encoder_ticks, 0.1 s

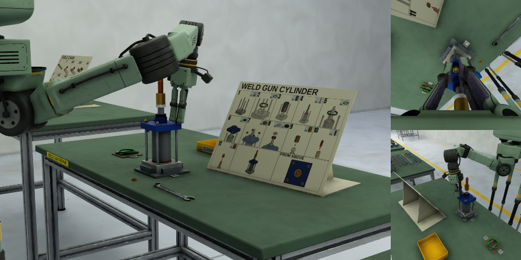R joints 51 110 -80 95 -61 98 104, 703 25 174, -11 10 -99, -82 -56 4, 13. Torso joints 570. Base. Camera -196 -1355 408, 56 81 -17, 82 -57 0
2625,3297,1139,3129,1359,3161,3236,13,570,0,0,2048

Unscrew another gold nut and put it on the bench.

2612,3250,1180,3129,1315,3197,2904,10,570,0,0,2048
